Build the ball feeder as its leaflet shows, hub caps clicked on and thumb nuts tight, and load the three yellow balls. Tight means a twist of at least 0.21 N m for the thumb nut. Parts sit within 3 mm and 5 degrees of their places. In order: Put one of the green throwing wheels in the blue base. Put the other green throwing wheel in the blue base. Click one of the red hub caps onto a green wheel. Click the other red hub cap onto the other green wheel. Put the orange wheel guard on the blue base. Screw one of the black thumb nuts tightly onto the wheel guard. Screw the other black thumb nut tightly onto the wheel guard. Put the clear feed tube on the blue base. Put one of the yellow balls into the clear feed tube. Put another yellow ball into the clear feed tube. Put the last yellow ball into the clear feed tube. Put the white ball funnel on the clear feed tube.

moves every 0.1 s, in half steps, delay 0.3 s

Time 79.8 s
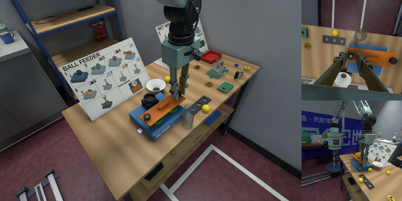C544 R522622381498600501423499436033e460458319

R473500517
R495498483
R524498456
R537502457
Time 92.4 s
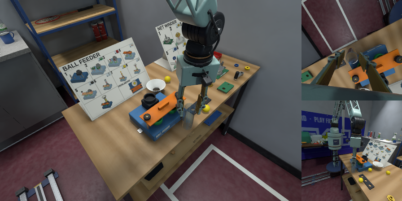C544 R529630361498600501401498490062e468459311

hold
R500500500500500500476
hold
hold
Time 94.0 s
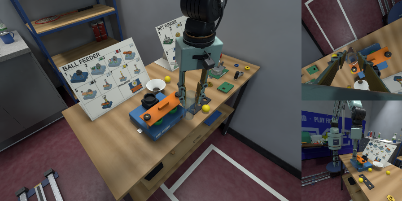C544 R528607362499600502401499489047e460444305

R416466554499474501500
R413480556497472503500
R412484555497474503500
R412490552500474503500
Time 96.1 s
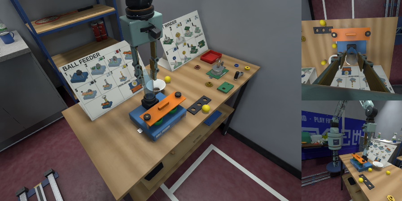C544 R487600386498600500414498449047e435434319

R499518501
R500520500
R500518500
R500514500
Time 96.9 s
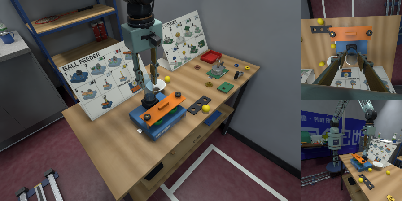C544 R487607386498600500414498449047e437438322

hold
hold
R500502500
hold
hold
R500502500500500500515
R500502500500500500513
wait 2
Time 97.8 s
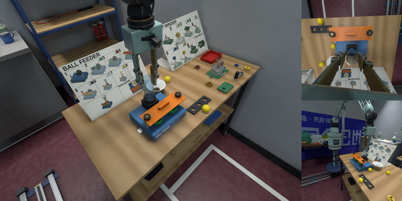C544 R487608386498600500414498449047e437438322

hold
hold
R500490500
R499470501
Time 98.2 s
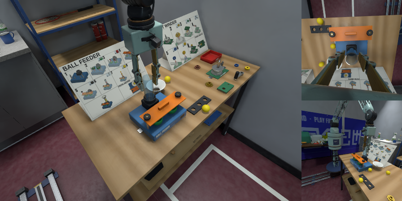C544 R487608386498600500414498449060e437438322

R500440503
R501414501
R524414499500494500500
R558436495500486500500
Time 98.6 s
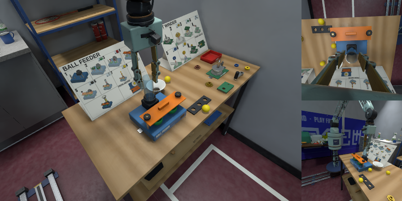C544 R487601386498600501414498449060e435434320

R584482496499482501500
R591528497497482503500
R591560500499482501500
R588572497501482499500
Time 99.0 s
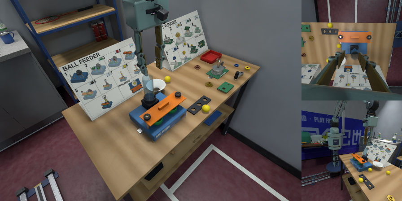C544 R497588386498600501419499442060e437431314

R586570496502482496500
R591570495502482496500
R591572497502482496500
R588574495502482496500
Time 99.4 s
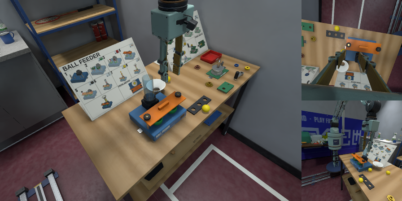C544 R516601385496600499428497431060e451447318

R586572496502482496500
R588572495502482496500
R587570493503482497500
R582568494504482496500
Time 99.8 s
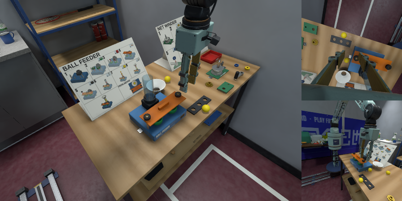C544 R536615385496600498438496422060e465465320

R569564495503484494500
R548556496503490494500
R527546497503494494500
R513536496
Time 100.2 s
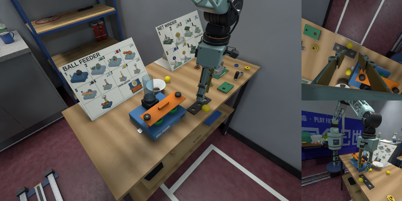C544 R553629384496600498449496414060e476485319

R506524500
R501518501
R500512500
R500504500
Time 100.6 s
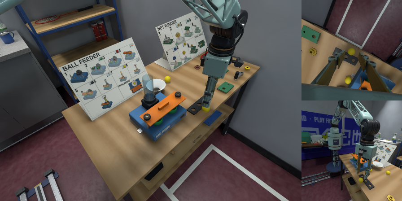C544 R557637383497600499451498413060e479491320

hold
hold
hold
R500516500500500500495
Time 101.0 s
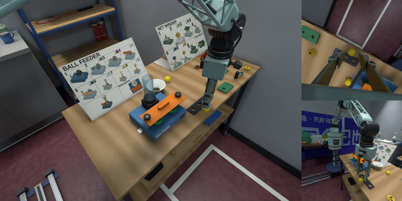C544 R557638384498600500451499413060e479491320

R499530499
R499540499
R500534500
R500528500
R500524500
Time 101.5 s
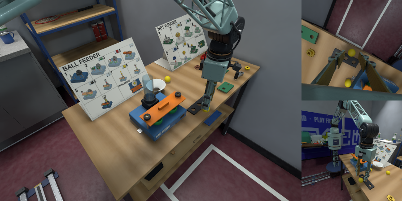C544 R557643383498600499451498413055e479495320

R500514500
R500508500
R500504500
hold
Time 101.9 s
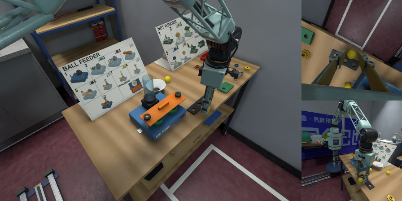C544 R557648383498600499451498413055e480499321

hold
R500500500
R500500500500500500476
hold
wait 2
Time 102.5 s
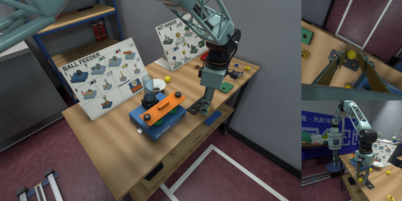C544 R557649383498600500451499413055e480499321

hold
hold
R500498500
R500480500500500500490
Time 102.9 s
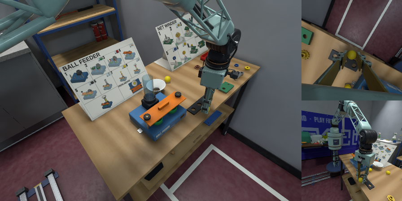C544 R557649383498600499451499413038e480499321

R494456500500498500500
R474428502500494500500
R453414503499490501500
R440408504497488503500
R435410503497486503500
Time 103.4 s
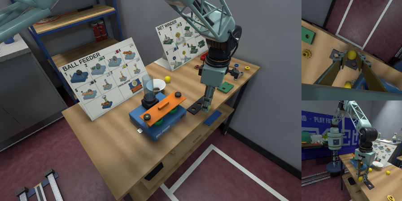C544 R556643383499600500452499412038e478490320

R428416502496486504500
R422418502496484504500
R422422502496482504500
R421426500497482506500
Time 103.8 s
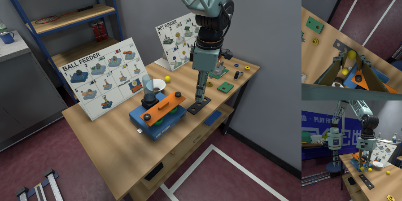C544 R543623384500600501461501408038e467468319

R419426501497484506500
R416424501497482506500
R415426506496482504500
R415428506496482504500
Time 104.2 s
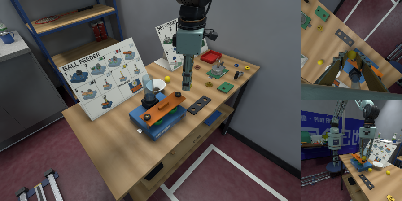C544 R526606385500600500473500404038e454449317

R415426506497482506500
R418432503497482506500
R414464504498482504500
R412502505497482503500
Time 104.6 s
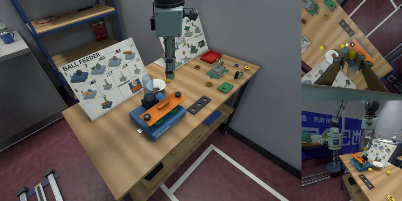C544 R507590386501600500487500401038e440433314

R439534505497486503500
R473548503
R494548500
R500534500
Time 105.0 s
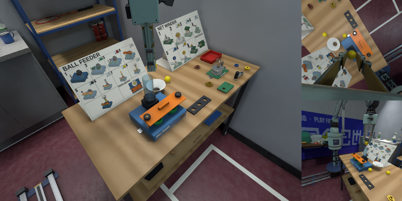C544 R489585387501600499500499400038e430426314

R500518500
R500512500
hold
R500500500
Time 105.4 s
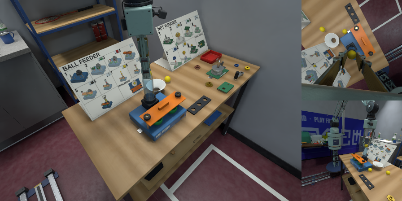C544 R487593387499600498501498400038e433431317

hold
hold
R500500500500498500517
hold
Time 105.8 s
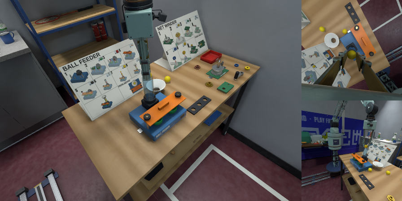C544 R487595387499600498501499400038e433431317

hold
hold
hold
hold
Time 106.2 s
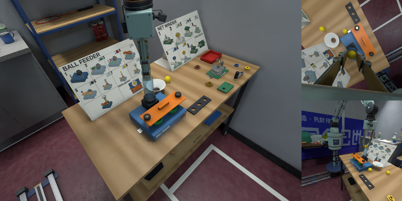C544 R487595387499600498502498400046e433431317

R500496500
R501480501
R505462512500498500500
R517460539500490497500
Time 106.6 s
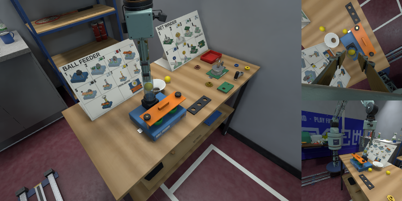C544 R487595387499600498502498400055e433431317

R529478569502484496500
R533518582503482494500
R534550580503480492500
R534566580503480492500
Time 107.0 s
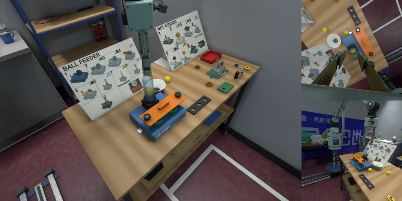C544 R490587393500600499507499400055e432431319

R533570579504482493500
R533570579506482492500
R533570579507482490500
R531570580507482490500
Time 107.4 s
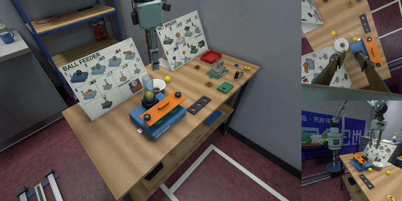C544 R497597411504600499521499402055e437448331

R531570577507480490500
R533572579507480490500
R534572578505482490500
R533572576505482490500
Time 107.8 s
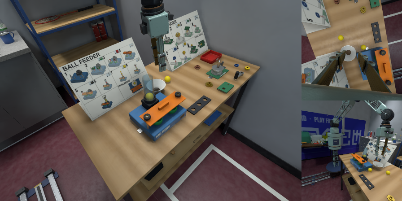C544 R504612427507600502534499406055e440468342

R530570568506484492500
R524560552506488492500
R516552537507492493500
R506538521506494495500
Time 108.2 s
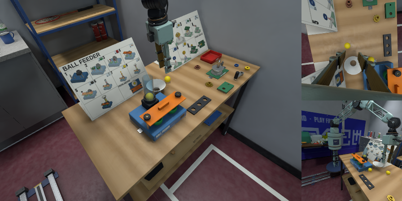C544 R511626444511599503547498412055e443492351

R503528509
R500522503
R500514500
R500504500
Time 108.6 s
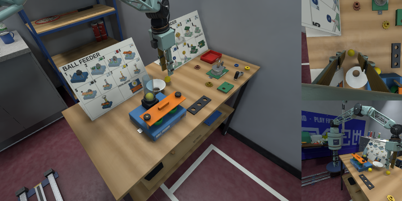C544 R514636450513599505551498414055e444502354

hold
hold
hold
R500516500
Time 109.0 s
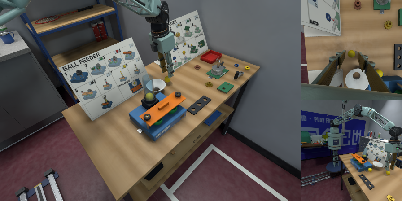C544 R514638451514599506551498414055e444502354

R500530500
R500540500
R500536500
R500530500501500499500
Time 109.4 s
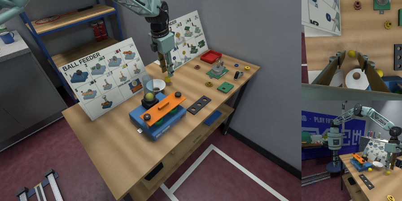C544 R514640450514599506551498414055e444504354

R499524501
R497514500
R500508500
hold
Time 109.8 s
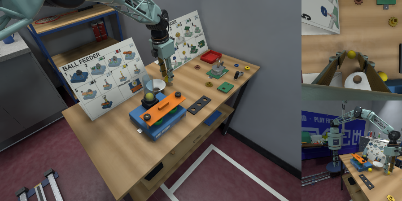C544 R514648450514599506551498414055e444509355

hold
R500500500
hold
R500500500500500500475
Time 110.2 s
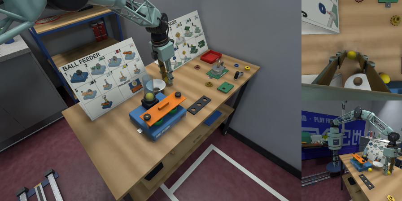C544 R513649450514599506551498414055e445510355

hold
hold
hold
hold
hold
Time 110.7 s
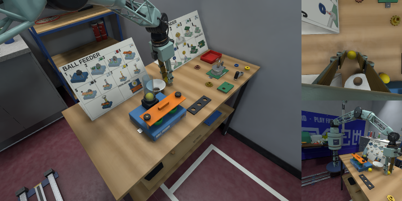C544 R513649450514599507551498414039e445509355

R500498500
R500480500
R499456496
R492428480499500501500
R486414461497498503500
